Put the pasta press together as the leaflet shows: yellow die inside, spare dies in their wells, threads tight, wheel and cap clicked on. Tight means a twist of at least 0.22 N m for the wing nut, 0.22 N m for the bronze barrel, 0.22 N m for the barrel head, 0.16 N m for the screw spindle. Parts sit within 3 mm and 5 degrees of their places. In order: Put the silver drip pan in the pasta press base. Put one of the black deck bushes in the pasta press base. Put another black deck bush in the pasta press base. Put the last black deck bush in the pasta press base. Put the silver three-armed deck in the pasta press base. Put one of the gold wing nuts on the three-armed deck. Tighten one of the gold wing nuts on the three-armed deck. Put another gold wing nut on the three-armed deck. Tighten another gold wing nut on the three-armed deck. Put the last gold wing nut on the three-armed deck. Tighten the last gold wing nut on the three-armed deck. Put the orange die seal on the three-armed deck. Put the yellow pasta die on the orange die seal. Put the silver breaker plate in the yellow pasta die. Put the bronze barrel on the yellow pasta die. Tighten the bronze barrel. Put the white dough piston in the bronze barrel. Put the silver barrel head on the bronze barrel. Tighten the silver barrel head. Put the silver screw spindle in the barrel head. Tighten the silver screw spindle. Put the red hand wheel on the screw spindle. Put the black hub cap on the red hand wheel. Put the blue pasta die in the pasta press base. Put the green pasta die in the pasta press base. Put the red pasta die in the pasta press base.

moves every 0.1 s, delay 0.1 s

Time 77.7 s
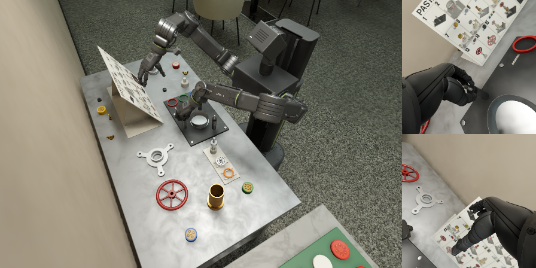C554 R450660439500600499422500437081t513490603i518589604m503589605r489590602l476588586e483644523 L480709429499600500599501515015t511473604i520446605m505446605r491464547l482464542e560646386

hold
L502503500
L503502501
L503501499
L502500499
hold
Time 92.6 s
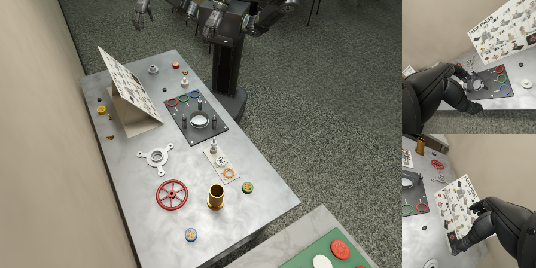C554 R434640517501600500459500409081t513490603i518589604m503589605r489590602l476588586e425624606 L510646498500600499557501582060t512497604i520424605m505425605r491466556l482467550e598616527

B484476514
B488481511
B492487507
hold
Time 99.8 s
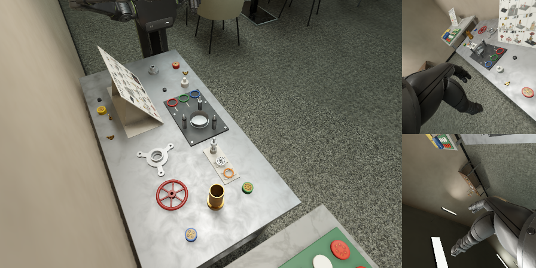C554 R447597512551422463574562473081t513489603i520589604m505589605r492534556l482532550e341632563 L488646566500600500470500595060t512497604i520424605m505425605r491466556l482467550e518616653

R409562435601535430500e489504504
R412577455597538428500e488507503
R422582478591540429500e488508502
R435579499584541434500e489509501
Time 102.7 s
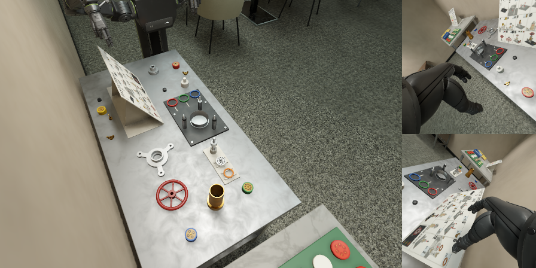C554 R388650498501600500548500412080t513493604i520584606m505587605r492534555l482533550e330641566 L487646566500600500470500595060t512497604i520424605m505425605r491466556l482467550e518616653

R458504477i500497500m500496500r500500501
R457506475t500497500m500498500r500500501l501500500
R457508475t501516501i500492501m500490500r500500498l501501498
R457511476t500502500i500498500m500496500r500500499l501500500
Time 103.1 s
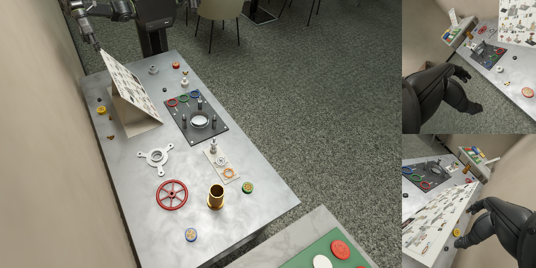C554 R375652491501600500548500412070t513499605i520580606m505582605r492534556l482532550e328643566 L487646566500600500470501595060t512497604i520424605m505425605r491466556l482467550e518616653

R459516476t500497498i500498499m500496499r500500501l500500501
R462522478t499492498m500498500r500500501
R470531482t500498499i500498499
R479539487t500503500i500495500m500496500e491516501
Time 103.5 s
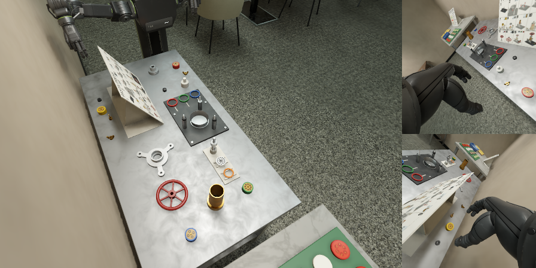C554 R361656483501600501548500412063t513502605i520577605m505576605r492534556l482533550e327646565 L487646566500600500470501595060t512497604i520424605m505425605r491466556l482467550e518616653

R488545493t500504500
R494547498t500504500i500495500m500496500
R498544501t500504500m500497500
R500539502t500504500i500496500m500496500
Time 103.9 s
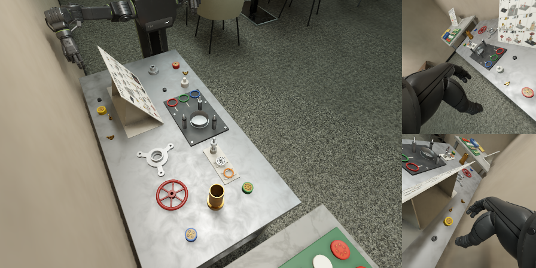C554 R356670479501600500548500412055t513505605i520572605m505572605r492534556l482533550e324652565 L487646566500600500470500595060t512497604i520424605m505425605r491466556l482467550e518616653

R501531501t500504500m500497500
R502523501t500504500
R501514501t500508499i500496499m500496499r500500499l500500499
Rt501516498i500492499m500492498r500500497l500500498
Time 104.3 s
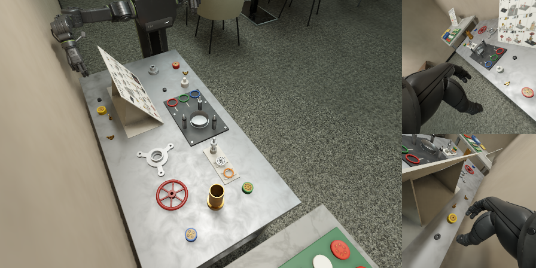C554 R356681479500600500547500412047t513509605i520568605m505568605r492534556l482533550e321658566 L487646566500600500470500595060t512497604i520424605m505425605r491466556l482467550e518616653

Rt500501500i500499500m500499500r500501500l501500500
Rt500495501i500503501m500503501r500500501l500500501
Rt499492501
hold
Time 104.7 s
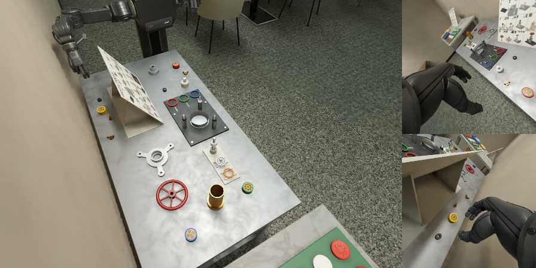C554 R356683479501600500547500412038t513515604i520565605m505565605r492534555l482533550e320658567 L487646566500600500470500595060t512497604i520424605m505425605r491466556l482467550e518616653

R501502502
R501509502
R501520503m500499500
R500530503
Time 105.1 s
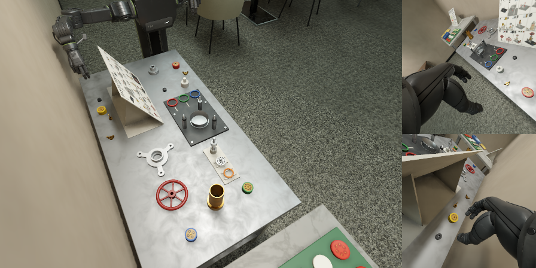C554 R356684479501600500547500412044t512511605i520567606m505568605r492534555l482533550e320659567 L487646566500600500470500595060t512497604i520424605m505425605r491466556l482467550e518616653

R500537503t500501500i500499500
R499542503
R499545502
R500547502
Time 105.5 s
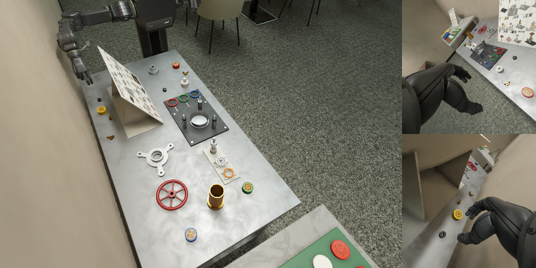C554 R356694479500600500547500412043t512512605i520567606m505567605r492534555l482533550e318663568 L487646566500600500470500595060t512497604i520424605m505425605r491466556l482467550e518616653

R500545502m500499500
R501540503
R500533503t500501500i500499500
R500525503
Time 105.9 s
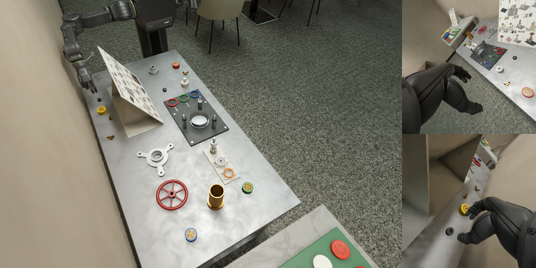C554 R356709480500600500548500412042t512512605i520566606m505566605r492534555l482533550e317667569 L487646566500600500470500595060t512497604i520424605m505425605r491466556l482467550e518616653

R501517502
hold
hold
hold
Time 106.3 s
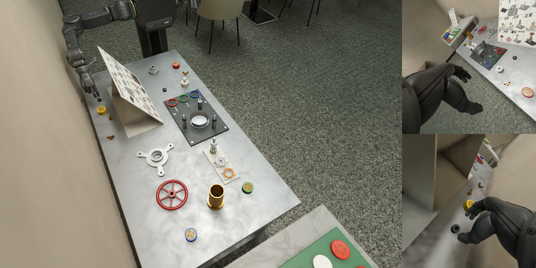C554 R356716480501600500547500412041t513513605i520566606m505566605r492534555l482533550e317668569 L487646566500600500470500595060t512497604i520424605m505425605r491466556l482467550e518616653

hold
R500502501
R500506501t500501500i500499500
R500510500m500499500
R500513500
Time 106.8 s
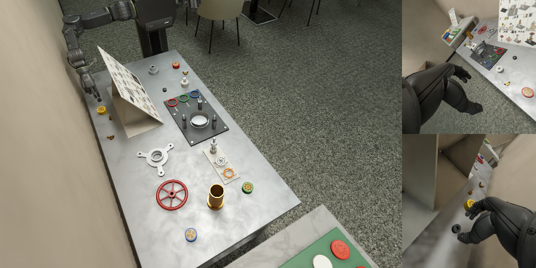C554 R356718480501600500547500412040t513513605i520565606m505566605r492534555l482533550e317669569 L487646566500600500470500595060t512497604i520424605m505425605r491466556l482467550e518616653

R501516500
R501518501t500501500i500499500
R501517501m500499500
R500516501
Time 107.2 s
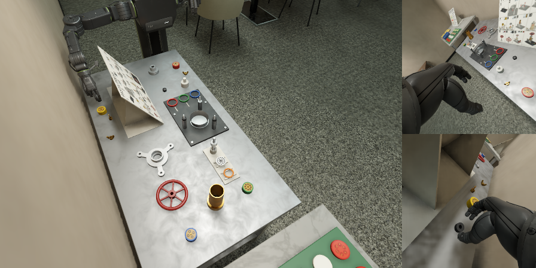C554 R356723480500600500548500412038t513514605i520565606m505565605r492534555l482533550e317669568 L487646566500600500470500595060t512497604i520424605m505425605r491466556l482467550e518616653

R500512501t500501500
R500510501
hold
hold
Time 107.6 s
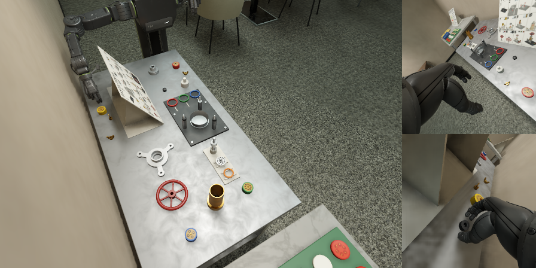C554 R356727480501600500548500412037t513515605i519564606m505564605r492534555l482533550e318670568 L487646566500600500470500595060t512497604i520424605m505425605r491466556l482467550e518616653

hold
hold
Rt500503500i500496500m500497500
Rt500509500i500491500m500492500
Rt500510500i500490500m500490500
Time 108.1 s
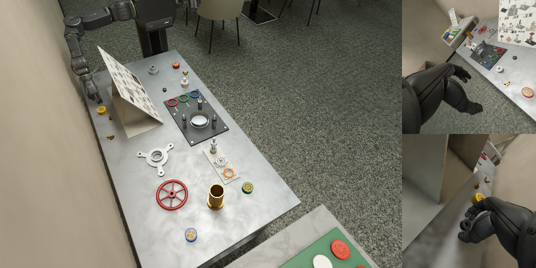C554 R356728480501600500547500412036t513515605i519563606m505563605r492534555l482533550e318670568 L487646566500600500470500595060t512497604i520424605m505425605r491466556l482467550e518616653

Rt500506499i500497499m500497499r500500499l501500499
Rt500501500i500497500m500499500r499500500l501500500
Rt500502500m500498500r500500501
Rt500505499i500495500m500496500r500500499
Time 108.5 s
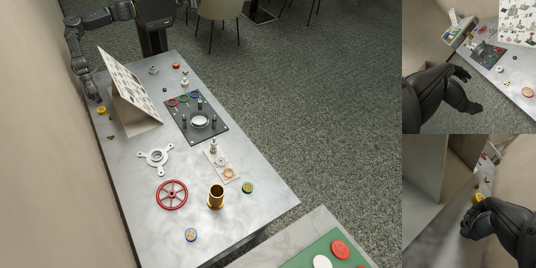C554 R356728480501600500547500412021t513523604i520556605m505557605r492534555l482533550e318670568 L487646566500600500470500595060t512497604i520424605m505425605r491466556l482467550e518616653

Rt501512497i499493498m500493498r500500497l500500498
Rt501515495i499492497m500493497
hold
Rt502514496i499492498m500493498r500500498l501500498
